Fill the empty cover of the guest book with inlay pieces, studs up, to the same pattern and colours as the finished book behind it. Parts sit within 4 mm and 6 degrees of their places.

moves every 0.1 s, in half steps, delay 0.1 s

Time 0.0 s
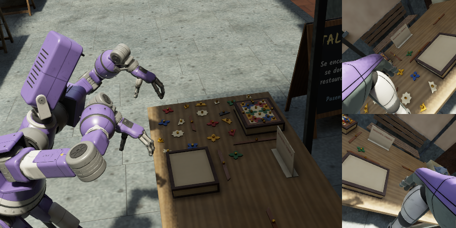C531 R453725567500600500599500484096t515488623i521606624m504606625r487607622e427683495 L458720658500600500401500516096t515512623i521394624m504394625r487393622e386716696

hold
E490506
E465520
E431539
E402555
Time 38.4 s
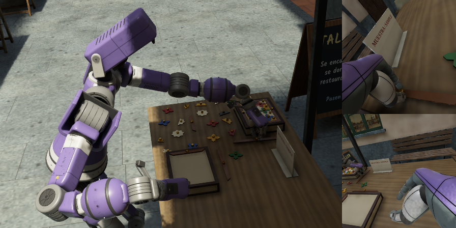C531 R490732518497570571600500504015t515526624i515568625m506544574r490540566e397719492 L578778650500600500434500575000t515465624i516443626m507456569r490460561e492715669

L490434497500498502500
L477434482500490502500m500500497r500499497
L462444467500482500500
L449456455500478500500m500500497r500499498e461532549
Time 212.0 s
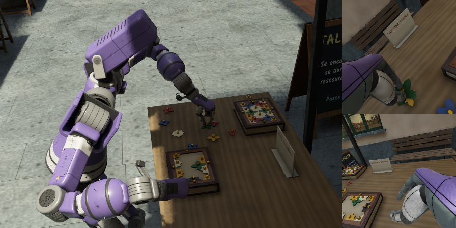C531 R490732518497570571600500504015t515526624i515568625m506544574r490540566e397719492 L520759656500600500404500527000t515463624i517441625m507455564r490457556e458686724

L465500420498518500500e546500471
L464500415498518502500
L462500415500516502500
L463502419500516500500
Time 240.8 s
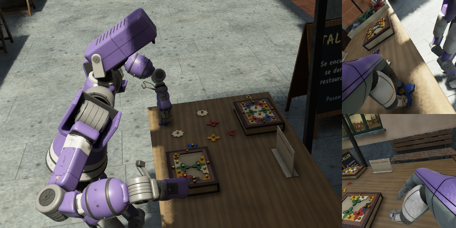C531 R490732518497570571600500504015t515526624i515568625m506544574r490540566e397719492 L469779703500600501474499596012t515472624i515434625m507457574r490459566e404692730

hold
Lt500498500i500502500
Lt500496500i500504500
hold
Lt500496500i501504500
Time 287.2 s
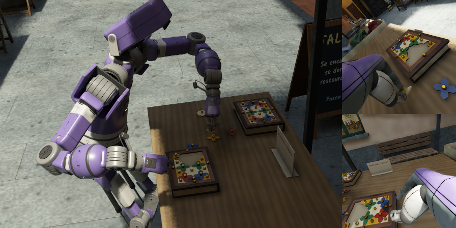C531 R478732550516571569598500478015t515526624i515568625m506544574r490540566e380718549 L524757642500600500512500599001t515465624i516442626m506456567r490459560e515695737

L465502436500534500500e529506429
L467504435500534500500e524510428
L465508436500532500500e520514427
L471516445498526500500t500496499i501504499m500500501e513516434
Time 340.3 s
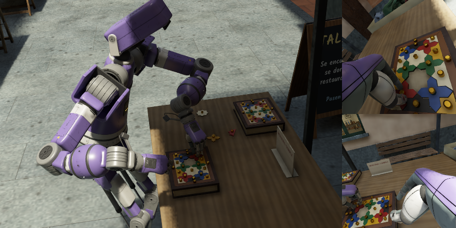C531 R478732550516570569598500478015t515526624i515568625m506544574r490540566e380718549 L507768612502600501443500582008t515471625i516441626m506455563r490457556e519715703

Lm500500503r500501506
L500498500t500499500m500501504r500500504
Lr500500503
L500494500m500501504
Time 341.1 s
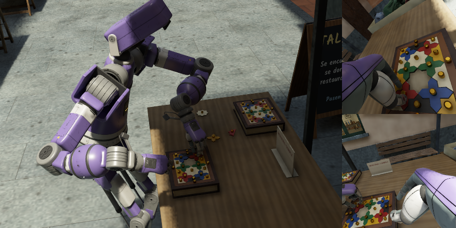C531 R478732550516570569598500478015t515526624i515568625m506544574r490540566e380718549 L507766612502600501443500582008t515470624i515437625m507457573r490460566e520714703

L500482500
L500486500
hold
hold
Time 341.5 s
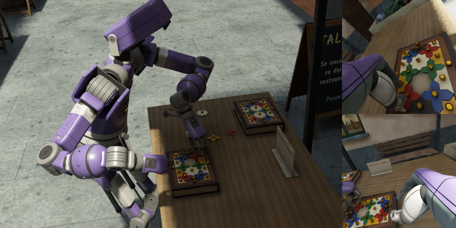C531 R478732550516570569598500478015t515526624i515568625m506544574r490540566e380718549 L507763612502600501443500582008t515470624i515437625m507456574r490460566e520712703

hold
L502496518500502502500t500503500i500497500
L503490536498502502500
L508488558498504502500i500497500e499482567
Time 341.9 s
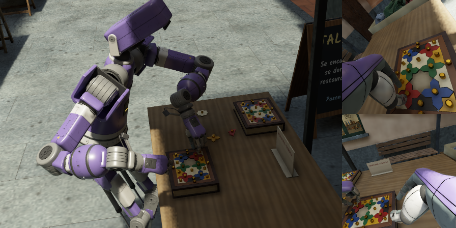C531 R478732550516570569598500478015t515526624i515568625m506544574r490540566e380718549 L507762615501600501444500583010t515471624i515436625m507456574r490460566e520712704

L509490574498504502500e493476585
L511494587498504502500e483476599
L510496590500504500500e475476601
L508498590502504500500
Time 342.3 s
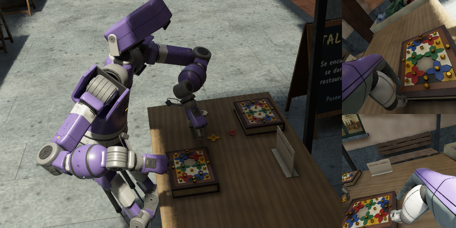C531 R478732550516570569598500478015t515526624i515568625m506544574r490540566e380718549 L509761631500600500446500584012t515472624i515434625m507456574r490460566e519708722

L510498590500504500500
L510500592500504502500
L510500592500504502500
L508500590500504500500
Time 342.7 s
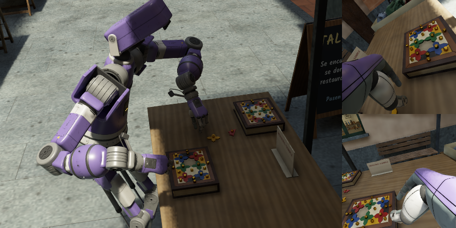C531 R478732550516570569598500478015t515526624i515568625m506544574r490540566e380718549 L511760650500600500448500586012t515473624i515434625m507456574r490460566e509702744

L509500594500506500500
L510500592
L511500594502504502500
L510500592502504502500
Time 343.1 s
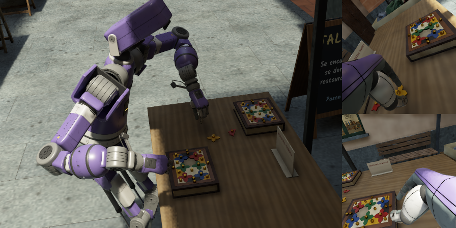C531 R478732550516570569598500478015t515526624i515568625m506544574r490540566e380718549 L513760670500600500451500587012t515473624i515434625m507456574r490460566e493695762

L510500592500504500500
L510502592500504500500
L510504592500506500500
L510510590
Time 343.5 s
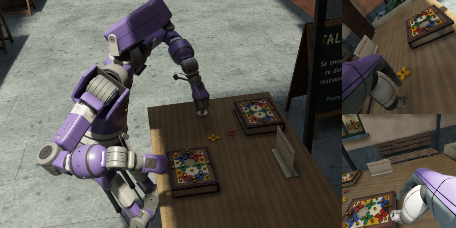C531 R478732550516570569598500478015t515526624i515568625m506544574r490540566e380718549 L515760689500600500454500589012t515473624i515434625m507456574r490460566e475687773

L510518590500504500500e440484516
L509524586502506500500e453492509
L509526584502506500500
L506530570
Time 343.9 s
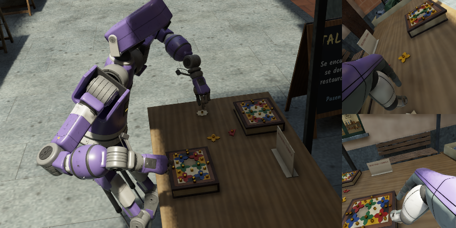C531 R478732550516570569598500478015t515526624i515568625m506544574r490540566e380719549 L517764708500600500457500590012t515473624i515434625m507456574r490460566e462683776

L505532554500502500500
L504530538
L503524526500502500500
L502514512
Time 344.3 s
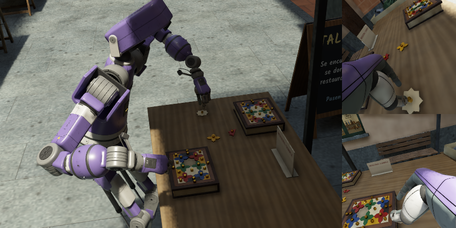C531 R478732550516570569598500478015t515526624i515568625m506544574r490540566e381719549 L518770719500600500458500591012t515473624i515434625m507456574r490460566e459682777

L501506504
hold
hold
L500506498
L500512498
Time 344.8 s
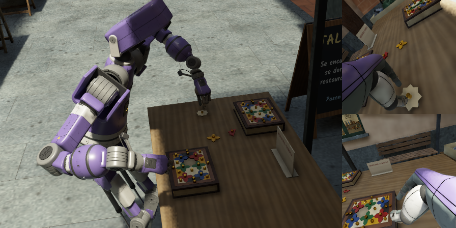C531 R478732550516570569598500478015t515526624i515568625m506544574r490540566e381719549 L518772720500600500459500591012t515473624i515434625m507456574r490460566e460683777

L498520500
L498524500
L500526500
L500524500
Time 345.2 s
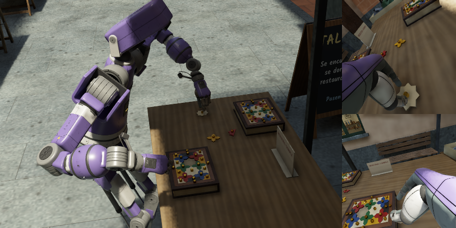C531 R478732550516570569598500478015t515526624i515568625m506544574r490540566e381719549 L518775720500600500459500591012t515473624i515434625m507456574r490460566e462684776

L500518500
L500512502
L500506500
hold
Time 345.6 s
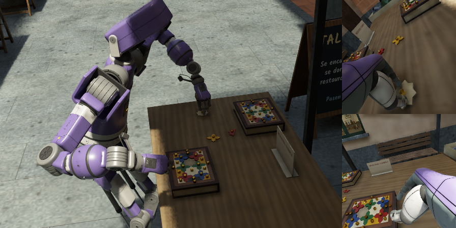C531 R478732550516570569598500478015t515526624i515568625m506544574r490540566e381719549 L518779720500600500459500591012t515473624i515434625m507456574r490460566e464685776

hold
hold
Lt500496500i500505500
hold
Lt500496500i500505500
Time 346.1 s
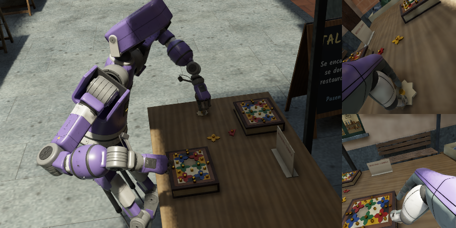C531 R478732550516570569598500478015t515526624i515568625m506544574r490540566e381719549 L518780720500600500459500591010t515471624i515436626m507456574r490460566e464685776

Lt500496500i500505500
Li501505500
Lt500497500i501505500
Lt500496500i501506500
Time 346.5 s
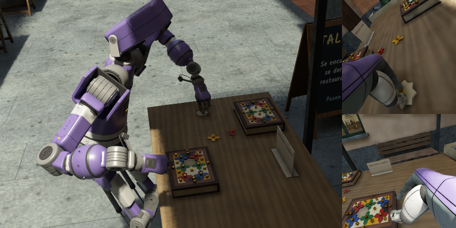C531 R478732550516570569598500478015t515526624i515568625m506544574r490540566e381719549 L518780720500600500459500591003t515467624i516442626m507456574r490460566e464685776

Lt500498500i500503499
Lt501494498i501507497m500500498r500500498
Lt501492497i501508496m500500497r500500497
Lm500500497
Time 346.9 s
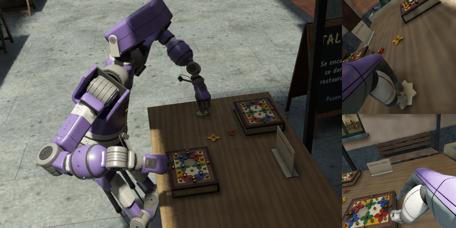C531 R478732550516570569598500478015t515526624i515568625m506544574r490540566e381719549 L518780720500600500459500591002t515466624i516443625m507456573r490460565e464685776

Lt501491498i502509498m500500497r500500497
Lm500500497r500500497
Lm500500497
Li501509497m500500497r500499497
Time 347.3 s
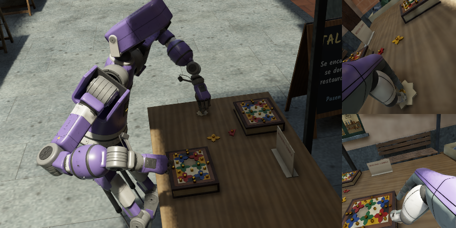C531 R478732550516570569598500478015t515526624i515568625m506544574r490540566e381719549 L518780720500600500459500591001t515466624i517444626m507456569r490460561e464685776

L500492500
L500476500m500500497r500499497
L499456494
L497438486
